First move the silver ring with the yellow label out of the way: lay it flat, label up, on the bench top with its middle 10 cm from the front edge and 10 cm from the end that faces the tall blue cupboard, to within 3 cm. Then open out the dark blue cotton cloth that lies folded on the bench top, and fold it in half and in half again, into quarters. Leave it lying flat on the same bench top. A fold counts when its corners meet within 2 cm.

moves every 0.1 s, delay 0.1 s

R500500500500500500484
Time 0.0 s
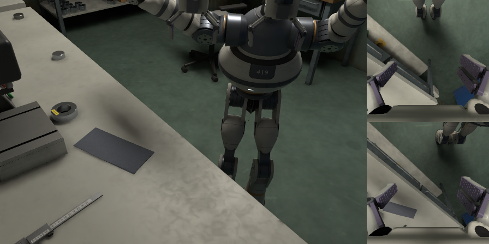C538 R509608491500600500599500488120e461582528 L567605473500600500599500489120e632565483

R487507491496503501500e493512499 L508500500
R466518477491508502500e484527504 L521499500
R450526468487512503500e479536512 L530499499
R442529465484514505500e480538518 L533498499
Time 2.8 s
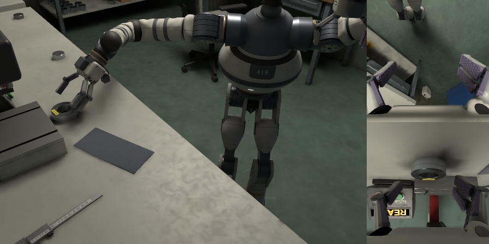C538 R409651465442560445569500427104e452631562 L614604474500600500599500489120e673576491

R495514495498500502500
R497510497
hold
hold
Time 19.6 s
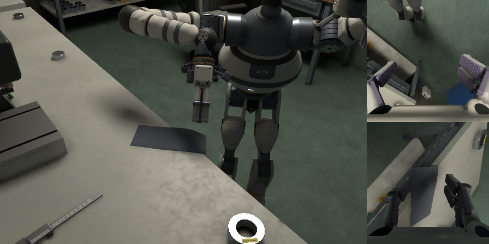C538 R515647442493577436498436423072e460600510 L614604474500600500599500489120e673576491

R509500501497506498500e503529481
R506500501497507498500e502547478
R500501501e500538487
Re501517495
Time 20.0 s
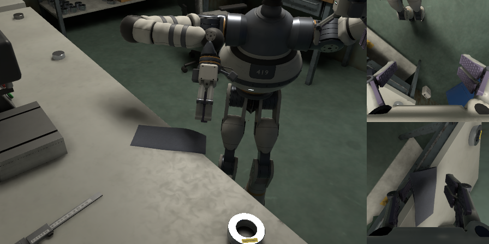C538 R517647443489574434488433426072e461612504 L614604474500600500599500489120e673576491

R499500500500501500500
hold
hold
R500510500500499500500
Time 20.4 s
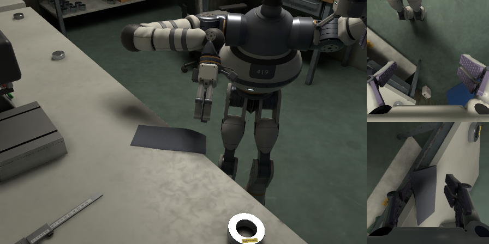C538 R517647443489574434487433427072e461613504 L614604474500600500599500489120e673576491

R501522500e498516500
R502531499500498500500e499523500
R502533498500498500500e499524500
R501524493e500516500
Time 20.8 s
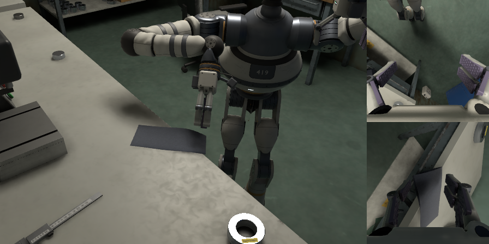C538 R517656442490574434489433426072e460620504 L614604474500600500599500489120e673576491

R499514488
R497502484
R496498484
R496492488
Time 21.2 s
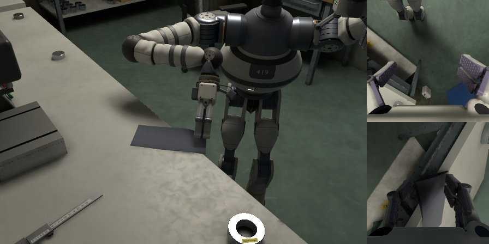C538 R517660438490574434489433426072e461622503 L614604474500600500599500489120e673576491

R497485493
R497481497
R497480499
R493484500
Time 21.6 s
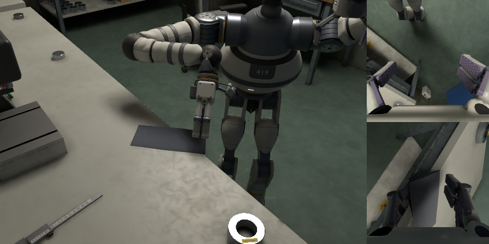C538 R516655435490574434489433426072e461619503 L614604474500600500599500489120e673576491

R487489501
R482495503
R481498504
R481500505
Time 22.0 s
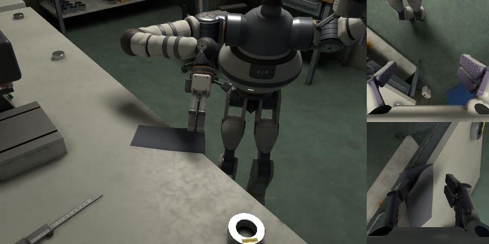C538 R510651436490574434489433426072e458618508 L614604474500600500599500489120e673576491

R481500504
R485500503
hold
hold
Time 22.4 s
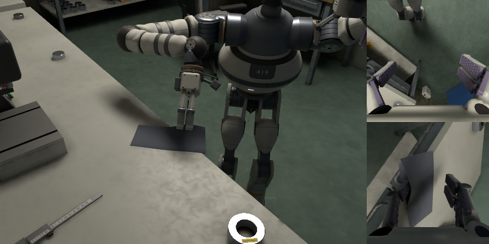C538 R504651437491574434489433427072e455618514 L614604474500600500599500489120e673576491

hold
hold
hold
hold
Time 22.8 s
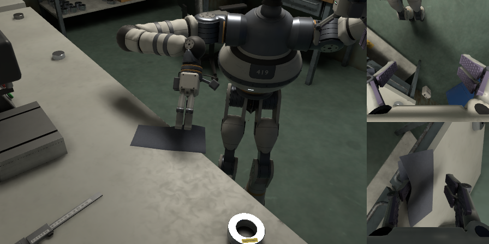C538 R504651437490574434489433426072e455618514 L614604474500600500599500489120e673576491

hold
R493500501
R486500502
R482500503
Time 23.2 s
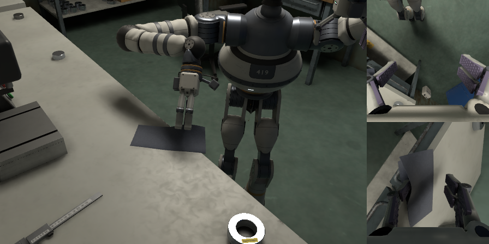C538 R502651437490574434489433426072e454618516 L614604474500600500599500489120e673576491

R482500503
R482500502
R482500502
R482500502
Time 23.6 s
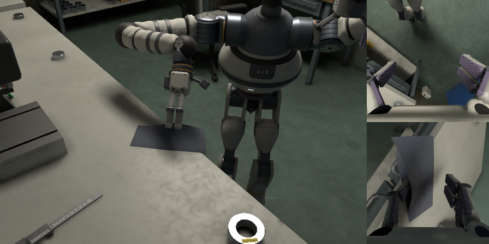C538 R495651438490574434489433426072e452618522 L614604474500600500599500489120e673576491

R482501503
R482501503
R483500503
R489500501
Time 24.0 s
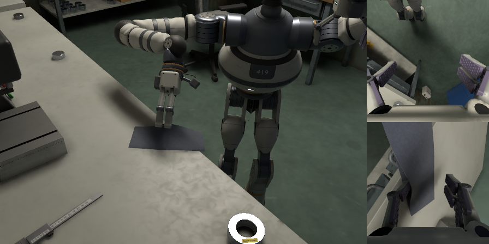C538 R488651439490574434489433426072e450618528 L614604474500600500599500489120e673576491

R495500500
hold
hold
hold
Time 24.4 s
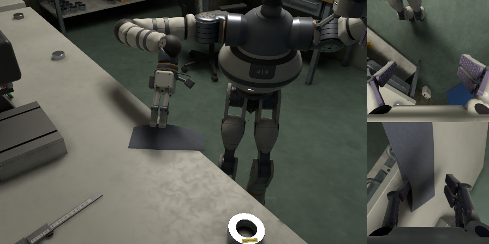C538 R486651439490574434489433426072e450618529 L614604474500600500599500489120e673576491

hold
hold
hold
hold
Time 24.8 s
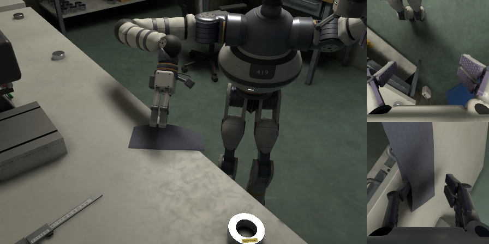C538 R486651439490574434489433426072e450618529 L614604474500600500599500489120e673576491

hold
R499500499500494500460
R499500498500489500460
R498499499500491500460
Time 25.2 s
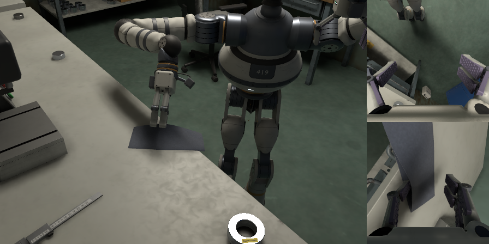C538 R486651439493574433493433426072e450618531 L614604474500600500599500489120e673576491

hold
R500500500499499500460
R500500500499500500460
R500500500500500500500
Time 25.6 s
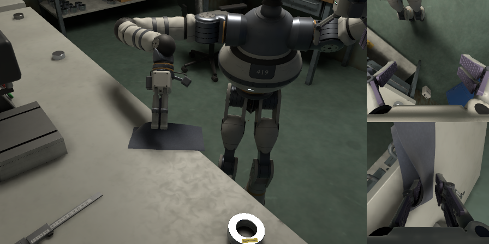C538 R486651439497574433497433426032e449619532 L614604474500600500599500489120e673576491

R500500500
hold
hold
hold
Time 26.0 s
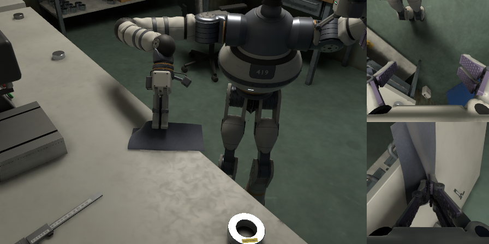C538 R486651439497574433497433426002e449619532 L614604474500600500599500489120e673576491

hold
hold
hold
hold
